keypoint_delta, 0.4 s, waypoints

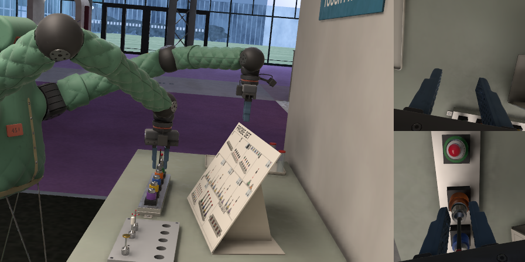R -91 449 1693, 0 100 0, 99 0 16, 26. L 202 283 1834, 0 100 0, -4 0 -100, 46. Base. Camera 1375, 1 19 98, 100 -8 0

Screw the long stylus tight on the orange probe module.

R501502499523499466475499533 L501501499499499500499499500
